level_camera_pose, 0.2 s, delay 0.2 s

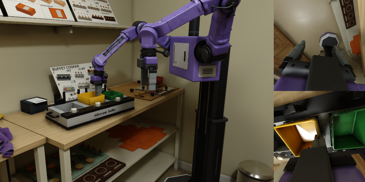R -239 361 1369, -4 100 -5, 69 6 72, 5. L 50 203 941, 0 100 0, -26 0 96, 94. Base. Camera 472, 0 24 97, 100 -1 0
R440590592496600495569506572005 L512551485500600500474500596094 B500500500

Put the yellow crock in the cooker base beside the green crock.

R440594592495600495569508572000 L513551485
